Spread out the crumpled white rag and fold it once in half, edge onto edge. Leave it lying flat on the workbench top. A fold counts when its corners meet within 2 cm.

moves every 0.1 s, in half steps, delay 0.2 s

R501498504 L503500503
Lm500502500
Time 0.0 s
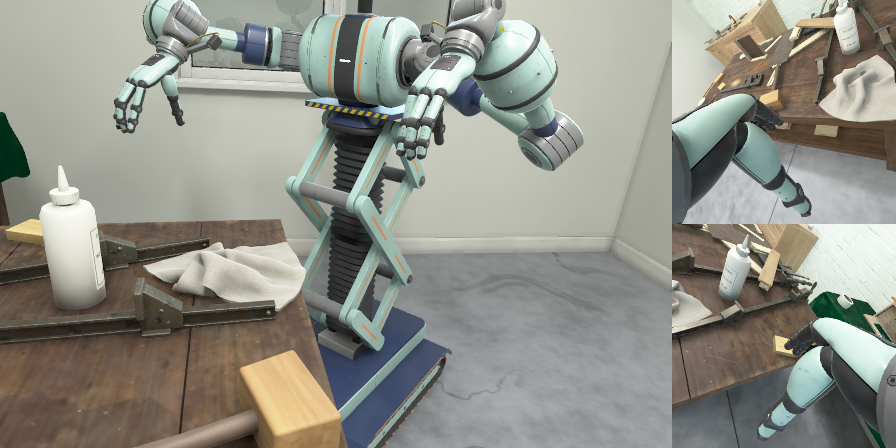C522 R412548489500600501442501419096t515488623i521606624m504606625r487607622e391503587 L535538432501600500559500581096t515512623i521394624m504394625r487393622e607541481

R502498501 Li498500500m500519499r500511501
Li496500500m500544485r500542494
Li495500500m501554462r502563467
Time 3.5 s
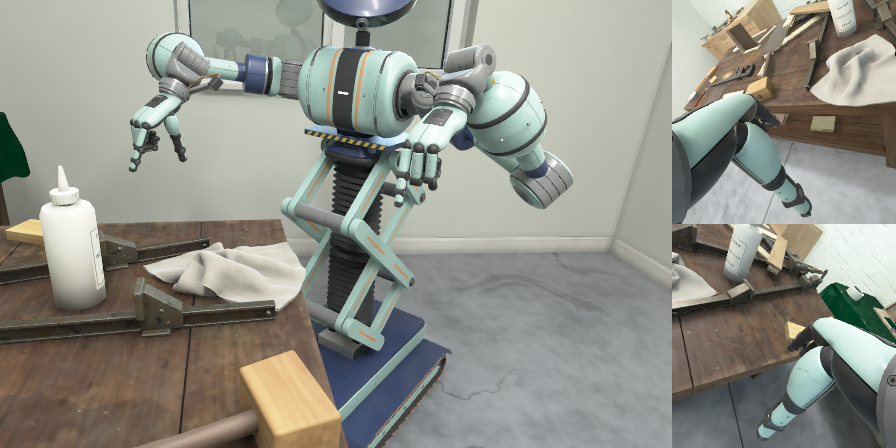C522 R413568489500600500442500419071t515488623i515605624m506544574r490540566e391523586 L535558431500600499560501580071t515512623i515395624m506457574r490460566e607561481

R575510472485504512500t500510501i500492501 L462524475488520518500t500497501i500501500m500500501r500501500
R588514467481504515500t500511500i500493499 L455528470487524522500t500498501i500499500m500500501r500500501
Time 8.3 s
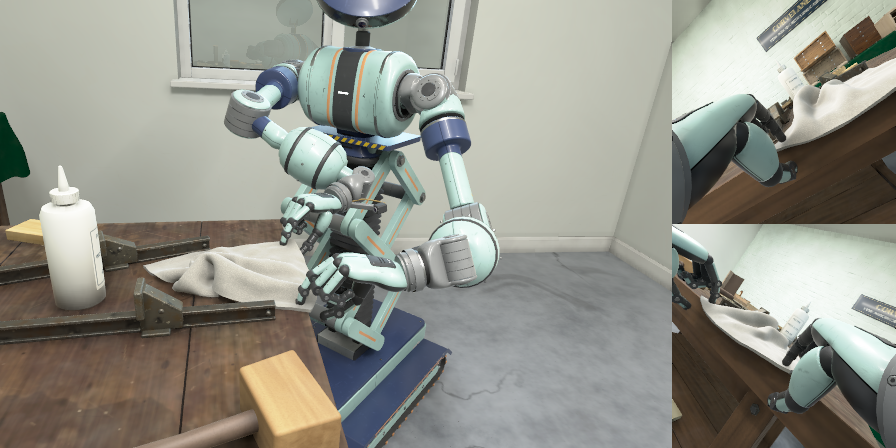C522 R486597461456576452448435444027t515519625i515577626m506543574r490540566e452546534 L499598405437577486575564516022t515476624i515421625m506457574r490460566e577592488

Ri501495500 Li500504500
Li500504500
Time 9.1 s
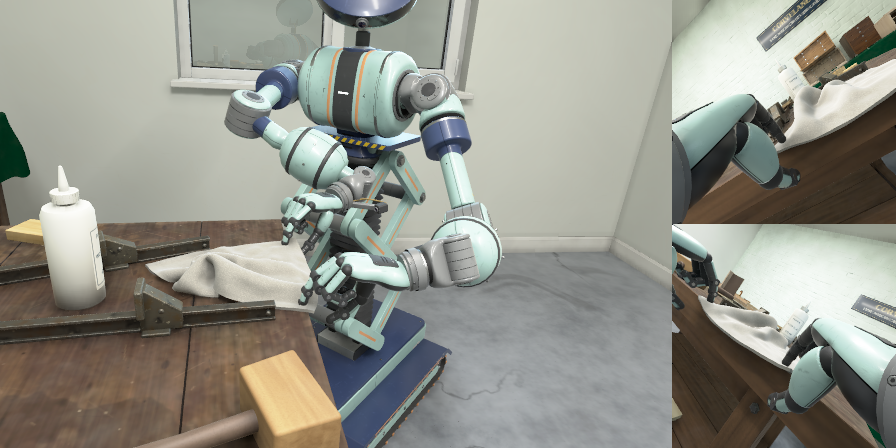C522 R486597461456576452449435444025t515520625i515576626m506543574r490540566e452546534 L499597405436576486574565516022t515478624i515426626m506457574r490460566e577592488

R501496498493500506500t500505500 L501498502498500509500t500495500i500509499
R501496498495500505500t500505500 L501498504498500509500t500495500i501509499
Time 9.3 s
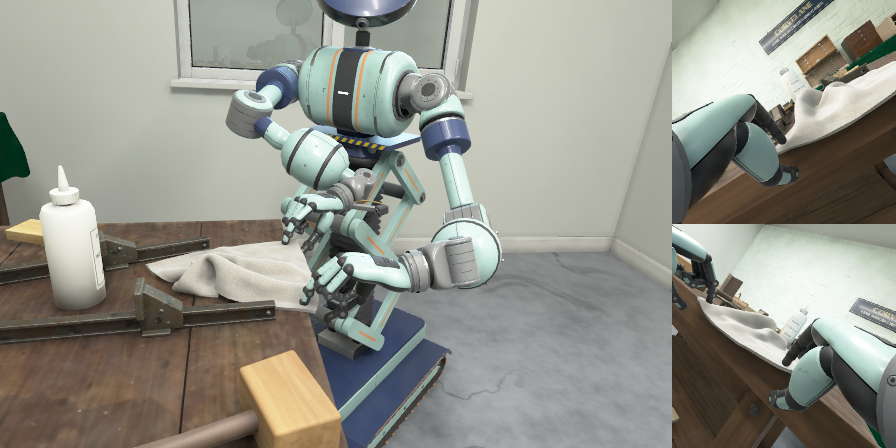C522 R486597461454574450450432446021t515524625i515576625m506543574r490540566e454546534 L499597405434574485572568516019t515476625i514427626m506457574r490460566e577592488

R502496499495500505500t500505500 L501496504498500507500t500496500i501507499
R502496499493500504500t500505500 L499496502498500507500t500495500i500502500
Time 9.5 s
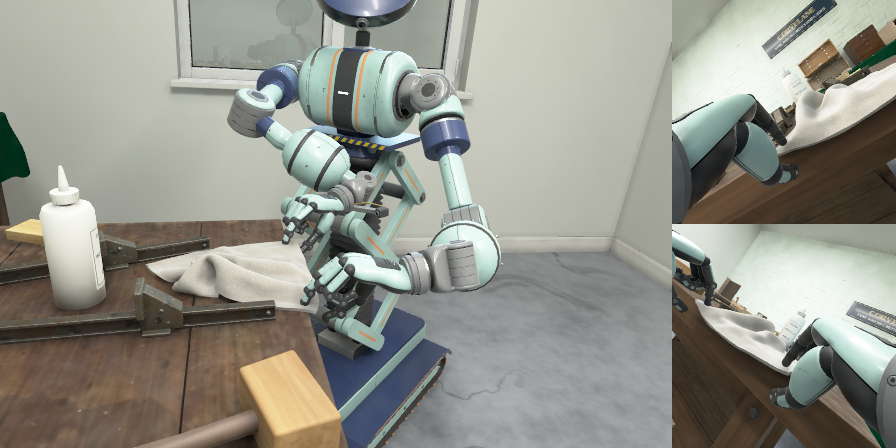C522 R486597460453572449452430447018t515527625i515576626m506543574r490540566e455545533 L499597405432571485570570515013t515472625i514431626m506457574r490460566e576593489

R502494499493500504500t500504500 L499494502500500506500t500496500
R500492500497500503500t500504500 L499492502500500506500t500496500
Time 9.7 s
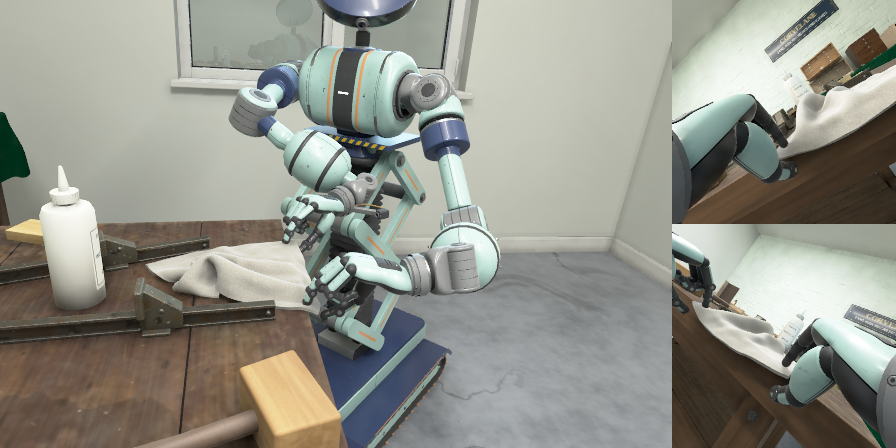C522 R486597460452570447453428449015t515530625i515576626m506543574r490540566e456544533 L499597405430570484568572514010t515470625i515433626m506457574r490460566e576594489

R500490500t500504500 L499490502t500495500
R498490499t500504500 L497490503t500495500
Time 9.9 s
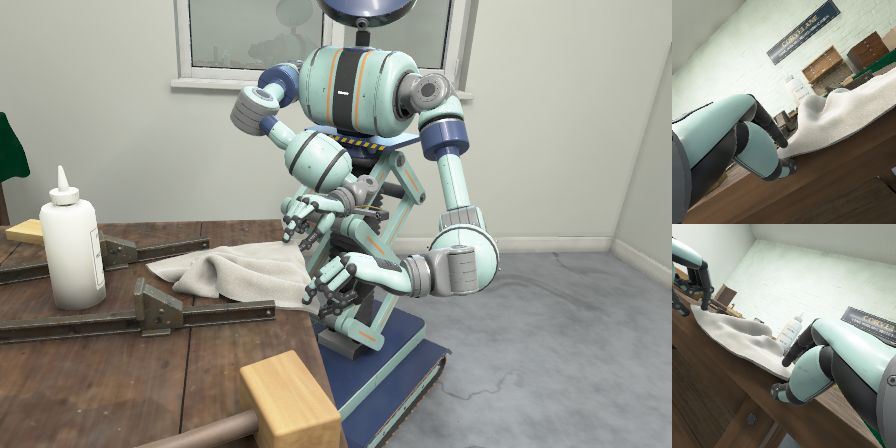C522 R486596460451568446454427450013t515532625i515576626m506543574r490540566e457544533 L499596405429568484567573515008t515467625i515433626m506457574r490460566e575594490

R498492499t500504500 L497490503t500495500
R498492499t500505500 L498490501t500495500
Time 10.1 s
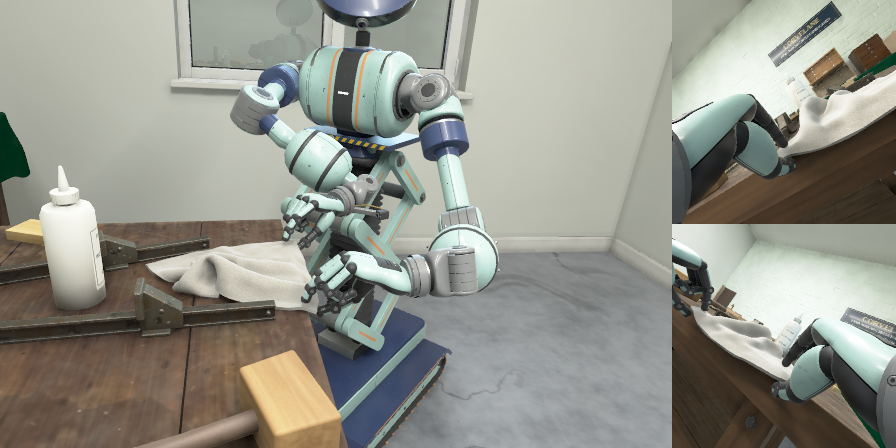C522 R486595459451568446454427450010t515535625i515576626m506543574r490540566e456543533 L498595405428568484566573514005t515464625i515433626m506457574r490460566e575594489

R500492500t500504500 L498490501t500495500
R500492500t500505500 L499490502t500495500
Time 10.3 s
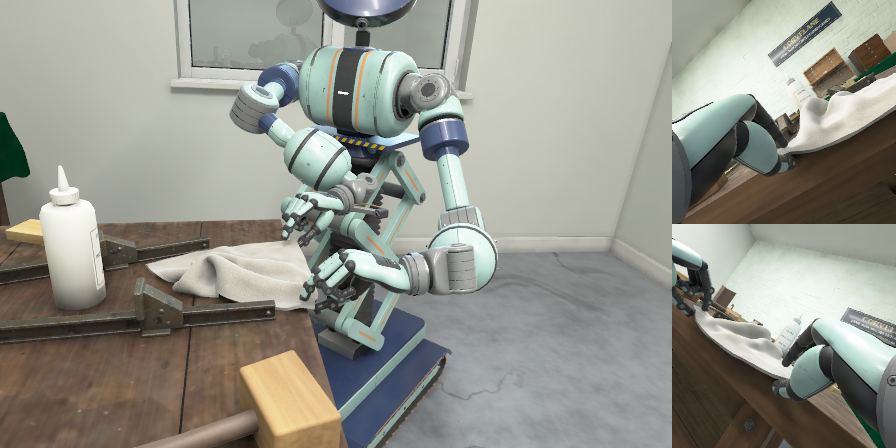C522 R485594459451568446454427450007t515537625i515576626m506543574r490540566e456542533 L498595405428568484566573514002t515462625i515433626m506457574r490460566e575594489

R500494500t500505500 Lt500494500
Rt499506500
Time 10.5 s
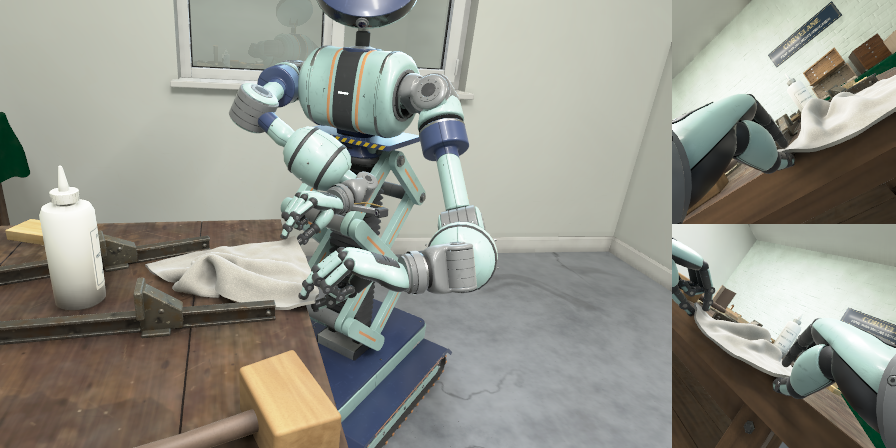C522 R485594459451568446454427450005t515540625i515576626m506543574r490540566e456542533 L497594405428568484566573514000t515459625i515433626m506457574r490460566e574593489

Lt500496499
Rt500504500 Lt501487495i503517496m500500499r500500499
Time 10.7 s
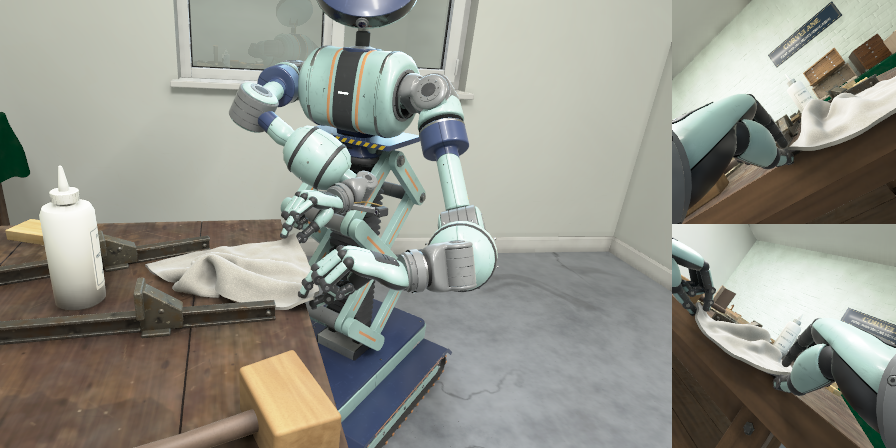C522 R485593459451568446454427450002t515543625i515576626m506543574r490540566e456542533 L497594405428568484566573514000t515455625i515433626m506457574r490460566e574593489

Rt501508497i501489498r500500499 Lt502475488i505530489m500500497r500500497
Rt500502499i500498500r499500500 Lt504468482i507536483
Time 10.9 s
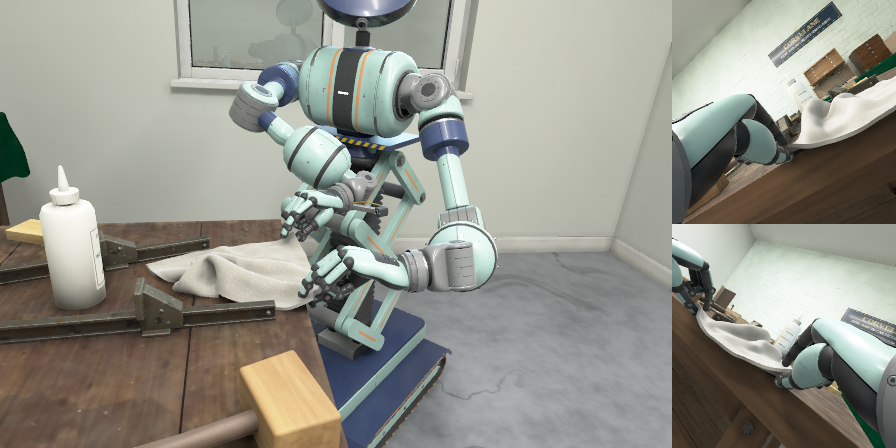C522 R485593458451568446454427450000t515545625i515576626m506544574r490540566e456542533 L497594405428568484566573514000t516452624i515435626m506457574r490460566e575593489

Ri500497500r500500501 Lm500500497r500500497
Ri499498501 Lm500500497r500500497
